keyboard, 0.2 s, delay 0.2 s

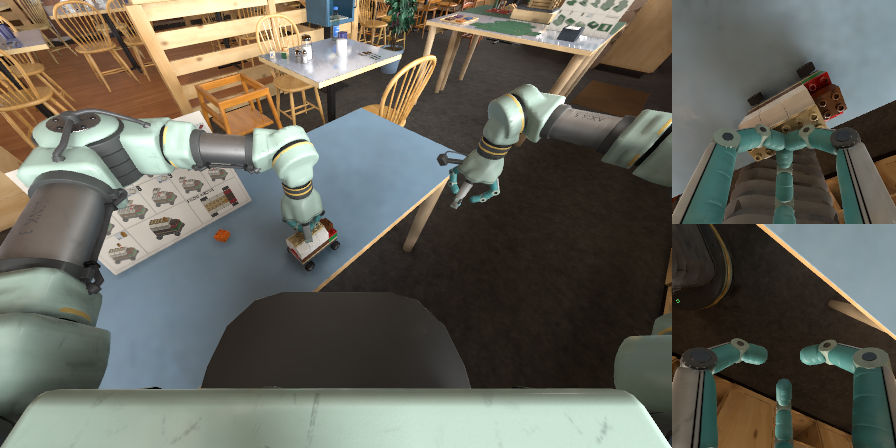R 343 443 437, 0 100 0, 69 0 73, 40, tips 0 -28 133, 24 14 133, -25 14 133. L -77 468 343, 1 100 1, 72 -1 70, 0, tips 0 7 131, 5 -2 131, -6 -3 131. Base. Head 0 52. Camera 1292, 0 78 62, 100 0 0

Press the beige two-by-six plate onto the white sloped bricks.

L> a1 r6
